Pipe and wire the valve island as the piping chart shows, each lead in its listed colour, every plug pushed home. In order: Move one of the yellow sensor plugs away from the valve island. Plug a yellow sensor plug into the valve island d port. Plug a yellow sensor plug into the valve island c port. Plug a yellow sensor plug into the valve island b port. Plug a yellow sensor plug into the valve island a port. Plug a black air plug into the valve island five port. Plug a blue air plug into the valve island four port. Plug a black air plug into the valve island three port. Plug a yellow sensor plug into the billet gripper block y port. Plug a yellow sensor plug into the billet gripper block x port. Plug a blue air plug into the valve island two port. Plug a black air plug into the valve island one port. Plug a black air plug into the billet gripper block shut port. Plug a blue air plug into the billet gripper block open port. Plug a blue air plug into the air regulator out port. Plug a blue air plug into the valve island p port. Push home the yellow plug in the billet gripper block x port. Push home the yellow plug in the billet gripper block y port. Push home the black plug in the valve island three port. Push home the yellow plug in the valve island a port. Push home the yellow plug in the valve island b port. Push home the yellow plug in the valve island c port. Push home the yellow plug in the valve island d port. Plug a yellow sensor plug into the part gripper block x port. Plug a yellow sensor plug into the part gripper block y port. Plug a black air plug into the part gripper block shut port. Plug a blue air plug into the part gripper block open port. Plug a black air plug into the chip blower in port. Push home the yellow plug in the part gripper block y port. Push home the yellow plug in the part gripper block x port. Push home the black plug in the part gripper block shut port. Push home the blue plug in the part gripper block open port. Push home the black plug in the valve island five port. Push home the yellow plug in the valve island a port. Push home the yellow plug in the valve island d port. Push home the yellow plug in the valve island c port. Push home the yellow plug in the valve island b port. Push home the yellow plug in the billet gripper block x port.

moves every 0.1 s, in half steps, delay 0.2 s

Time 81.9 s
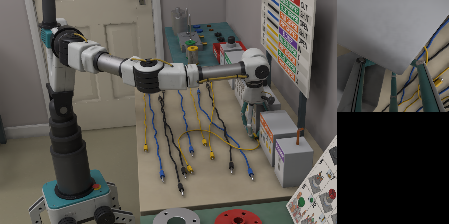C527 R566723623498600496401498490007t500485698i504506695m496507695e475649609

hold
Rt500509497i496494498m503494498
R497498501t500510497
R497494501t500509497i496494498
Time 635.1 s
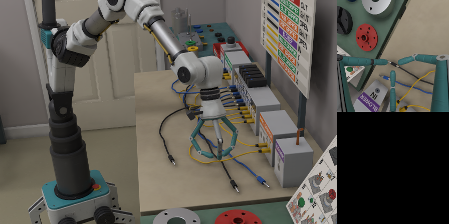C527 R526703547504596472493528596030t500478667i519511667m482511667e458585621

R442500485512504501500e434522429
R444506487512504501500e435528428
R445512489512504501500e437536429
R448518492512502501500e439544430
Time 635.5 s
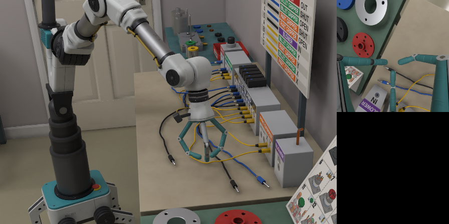C527 R516702544503598479495521598030t500478667i519511667m482511667e445584610

R450524495512502503500e440552431
R455530499511500502500e446560433
R461532500509500504500e450566435
R466538504508500503500e455572441
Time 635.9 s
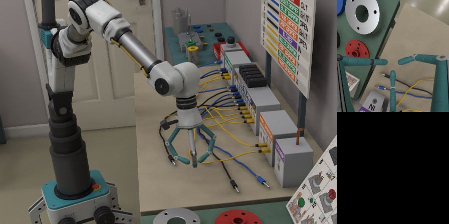C527 R507706543503599486497514599030t500478667i519511667m482511667e433589598

R476538508508500503500e462576446
R483540511506500502500e468580450
R492538512504498501500e475582454
R498540513e483586457
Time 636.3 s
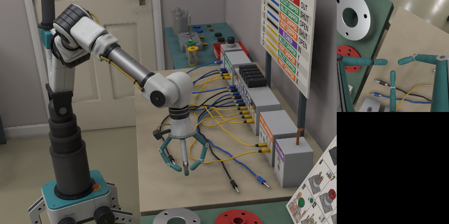C527 R501713544501600491497509600030t500478667i519511667m482511667e423599588

R507538514502496501500e490586464
R517534518e500586468
R524528518498496499500e505584474
R531522518497498498500e509580479
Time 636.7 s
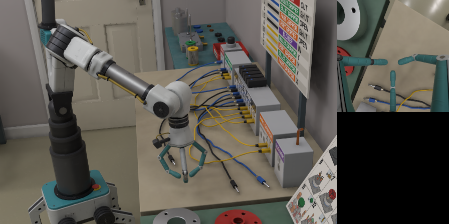C527 R501720546501600494495506600030t500478667i519511667m482511667e417611581

R537516517495498497500e516578484
R541510518492498497500e522572488
R547504517491498496500e526566493
R549498516492500494500e533556498
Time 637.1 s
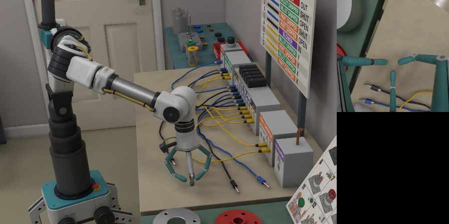C527 R506725549502600493494508600030t500478667i519511667m482511667e417624577

R553490514490500493500e533552501
R553484514490500493500e537548503
R553480514487500494500e540544505
R552480513489500495500e543540507
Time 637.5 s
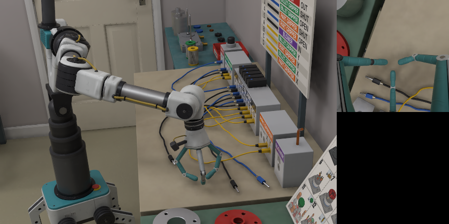C527 R516726551505599488493512599030t500478667i519511667m482511667e421634577

R550482515488500497500e548532511
R547484512487500498500e547530512
R543486515484498502500e550526515
R540488515483496503500e549522516
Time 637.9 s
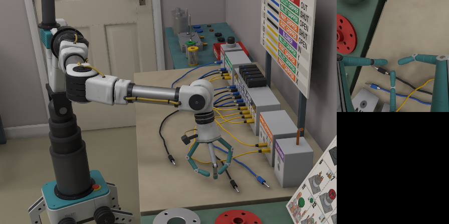C527 R525723552508598481494519598030t500478667i519511667m482511667e427640577

R536488514482494505500e553514518
R532490514481494507500e553508518
R532490514483494508500e552506520
R527488513486494507500e547504520
